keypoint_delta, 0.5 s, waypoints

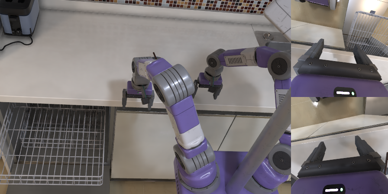R 402 1105 1017, 0 100 0, -100 0 -5, 94. L 89 1054 881, 0 100 0, -100 0 -4, 94. Camera 2052, 9 75 66, 99 -12 0

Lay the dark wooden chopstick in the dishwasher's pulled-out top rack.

R500501500501500500501500500 L546492602495496535493496555
